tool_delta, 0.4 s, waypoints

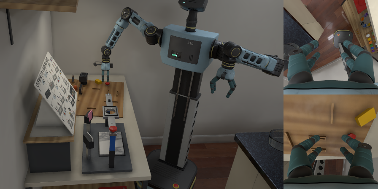R -202 870 1895, 1 100 -1, -11 1 99, 53, tips 18 -34 131, 19 34 131, -19 34 131, -19 -34 131. L 454 578 1213, 0 100 0, -89 0 46, 60, tips 19 38 131, 19 -38 131, -19 -37 131, -19 38 131. Base. Camera 978, 4 46 89, 100 -9 0

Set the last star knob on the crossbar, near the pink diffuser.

R465588548500500494499t500500500i500500500m500500500r500500500 L500500500500500500501t500500500i500501500m500500500r500500500 B500500500
